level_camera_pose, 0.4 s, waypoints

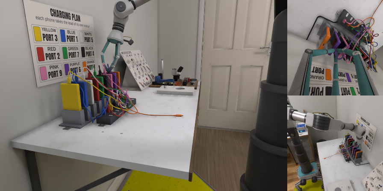R -182 109 968, -24 94 -22, -21 -27 -94, 0, tips 0 -8 195, 3 4 199, -3 5 199. Base. Camera 286, 0 25 97, 100 2 0
R454527492476594478479473406000t500500500i500500500m500500500 B500500500

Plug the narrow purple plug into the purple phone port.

R454528492476594478479473406024t500487500i512505500m487504501
